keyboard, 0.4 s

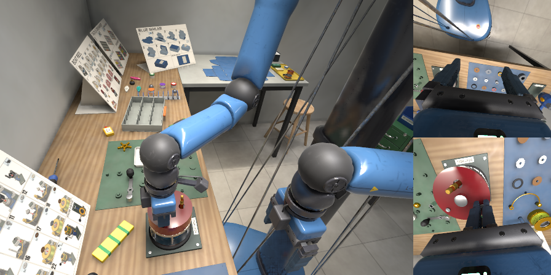R -62 515 320, 0 100 0, 26 0 -97, 9. L 203 453 244, 0 100 0, 21 0 -98, 94. Base. Camera 645, 6 61 79, 100 -9 0

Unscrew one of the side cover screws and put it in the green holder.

R> s1 q46 x9
